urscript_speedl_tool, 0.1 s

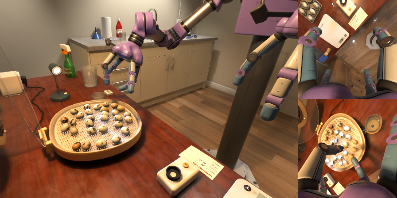R -130 259 633, -42 85 -33, 77 52 37, 44, tips 0 -32 179, 146 0 157, 0 32 179, -146 0 157. L 294 133 296, 0 100 0, -58 0 81, 195, tips 0 110 179, 110 0 179, 0 -110 179, -110 0 179. Camera 420, 2 45 89, 100 -4 0

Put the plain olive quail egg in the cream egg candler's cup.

speedl(in_tool([-0.022, -0.045, 0.051, -0.41, 0.09, -0.05]), a=5) # right
rq_move(198) # right
set_thumb([0.000, 0.000, 0.000]) # right
set_index([0.000, 0.000, 0.000]) # right
set_middle([0.000, 0.000, 0.000]) # right
set_ring([0.000, 0.000, 0.000]) # right
speedl(in_tool([0.000, 0.000, 0.000, 0.00, 0.00, 0.00]), a=5) # left
rq_move(0) # left
set_thumb([0.000, 0.000, 0.000]) # left
set_index([0.000, 0.000, 0.000]) # left
set_middle([0.000, 0.000, 0.000]) # left
set_ring([0.000, 0.000, 0.000]) # left
